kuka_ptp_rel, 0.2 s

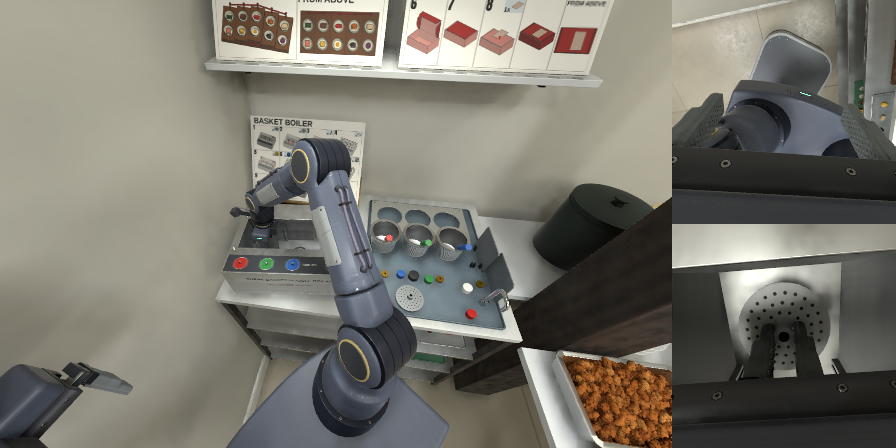R joints 9 48 -1 83 -18 41 -40, 567 -265 72, 12 11 -99, 67 -75 0, 16. L joints -42 -12 -4 113 -16 91 60, 251 157 381, 0 0 -100, 34 -94 0, 110. Torso joints 592. Base. Head -47 48. Camera 26 -58 764, 45 -49 -75, -73 -68 0

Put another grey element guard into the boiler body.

R: PTP_REL {A1 0.10, A2 0.53, A3 -0.05, A4 -0.12, A5 -0.06, A6 -0.42, A7 0.01}
R: GRIP(0.0)
